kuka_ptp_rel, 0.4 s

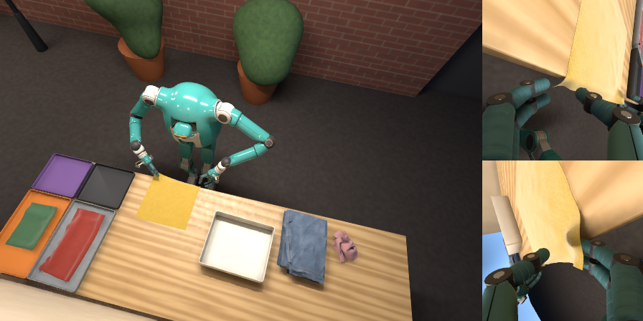R joints 1 37 -13 124 -119 55 -31, 377 -142 835, 47 68 -57, -32 -47 -82, 33, tips 0 -26 145, 12 25 146, -12 24 146. L joints 19 74 -50 130 -146 27 3, 351 180 817, 48 -56 -67, 15 -70 70, 33, tips 0 26 145, 12 -25 147, -12 -24 147. Torso joints 486. Base. Camera 1026 516 2483, -48 -7 -87, -23 97 5

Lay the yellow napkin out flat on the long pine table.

R: PTP_REL {A1 -4.37, A2 3.11, A3 2.88, A4 1.25, A5 4.71, A6 -1.70, A7 -3.57}
R: GRIP(33.7)
L: PTP_REL {A1 -0.27, A2 4.00, A3 0.93, A4 2.23, A5 2.15, A6 -1.51, A7 0.00}
